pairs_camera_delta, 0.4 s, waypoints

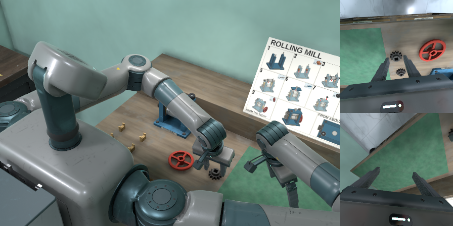R 353 238 1116, 32 67 67, -25 -62 74, 120. L 161 200 1277, 15 54 83, -88 -31 36, 52. Base. Camera 1008, 1 -77 -64

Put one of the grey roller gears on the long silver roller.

L: position x=+2 y=+8 z=+11 rotation rx=+0.1 ry=+0.0 rz=-0.1 | base forward=+0 left=+0 turn_left=+0.0
